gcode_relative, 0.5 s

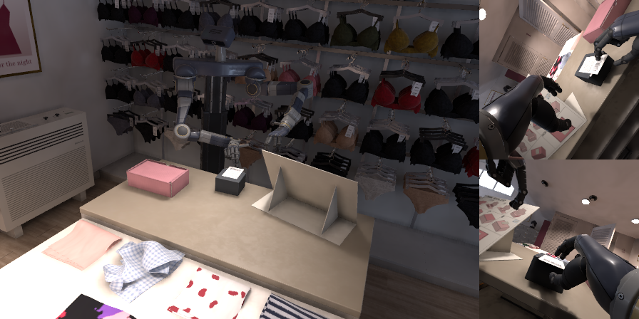R 537 19 86, 85 -7 -53, 49 -29 82, 38, tips 15 21 124, 24 73 125, 6 74 125, -10 40 66, -21 39 59. L 604 184 172, 43 -13 -90, -45 83 -33, 63, tips 15 -8 125, 24 -86 125, 6 -86 125, -10 -40 66, -21 -39 59. Base. Camera 2050 -348 820, -88 22 -41, 21 97 7

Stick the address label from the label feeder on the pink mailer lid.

T1 G91 G1 X22.9 Y-1.8 Z-8.0 A0.0 B0.0 C0.0 S28.0
T1 M100 (thumb) -0.2 4.4 0.0
T1 M100 (index) 0.0 -4.4 0.0
T1 M100 (middle) 0.3 -5.4 -0.1
T1 M100 (ring) -1.0 0.0 -0.1
T2 G91 G1 X0.0 Y0.0 Z0.0 A0.0 B0.0 C0.0 S62.5
